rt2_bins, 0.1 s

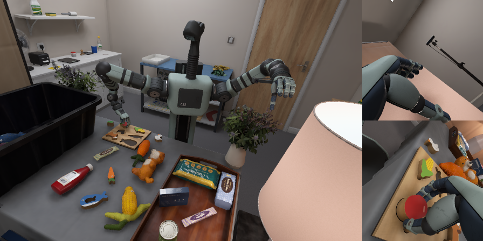R 37 -417 36, 2 -1 -100, 61 79 0, 40, tips 13 11 105, 20 63 105, 5 64 105, -9 37 47. L 638 197 539, 69 -29 -66, -61 25 -75, 81, tips 13 10 103, 18 -89 104, 3 -89 105, -11 -90 102. Base. Camera 1157 -160 758, -85 10 -51, 6 99 9

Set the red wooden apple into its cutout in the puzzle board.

0 128 128 126 128 128 128 176 128 128 128 128 128 128 128 128 128 128 128 128 128 128 128 128 128 128 0 128 128 128 128 128 128 128 128 128 128 128 128 128 128 128
